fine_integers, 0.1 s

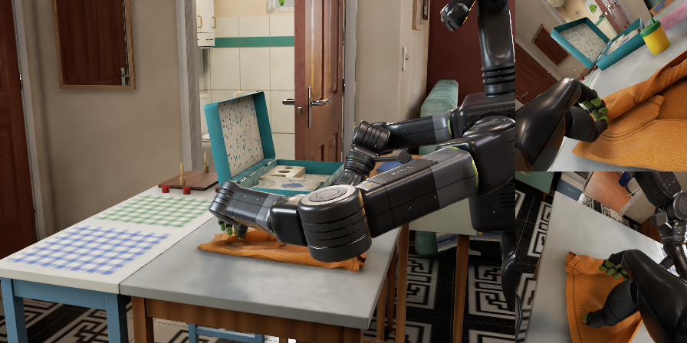R 347 84 50, 0 0 -100, 40 92 0, 78, tips 15 1 124, 21 93 126, 4 93 125, -13 94 122, -28 95 107. L 580 112 36, 18 -43 -89, -34 82 -46, 0, tips 15 -42 122, 21 -57 124, 4 -58 125, -13 -55 122, -27 -57 109. Base. Camera 73 1262 460, 37 -90 -22, -93 -37 -2
34723,8379,4963,6413,30728,-35,7767,1500,56,12445,2108,9310,12591,391,9336,12523,-1288,9356,12184,-2778,9479,10713,58017,11250,3598,-5811,29017,-7129,43,1482,-4170,12166,2128,-5671,12409,414,-5757,12453,-1264,-5458,12170,-2727,-5657,10932,0,0,0

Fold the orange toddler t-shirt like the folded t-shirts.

34722,8375,4962,6413,30729,-32,7739,1506,49,12446,2104,9331,12588,395,9320,12524,-1283,9332,12182,-2735,9458,10699,57990,11367,3531,-5875,28981,-7191,0,1568,-4481,12061,2091,-5471,12303,416,-5760,12403,-1265,-5451,12171,-2720,-5653,10934,5,-9,0
